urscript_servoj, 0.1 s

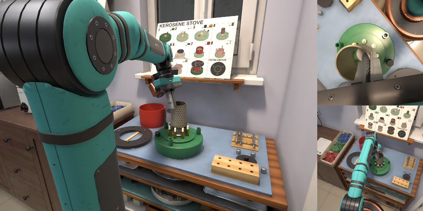R joints -25 -8 106 -15 95 -50, 504 141 214, -9 -33 -94, -97 26 0, 4. Camera -87 -268 449, 73 61 -31, 63 -78 -3
servoj([-0.4342, -0.1434, 1.8494, -0.2652, 1.6640, -0.8666])
rq_move(246)

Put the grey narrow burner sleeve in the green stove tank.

servoj([-0.4348, -0.1431, 1.8647, -0.2646, 1.6477, -0.8615])
rq_move(255)
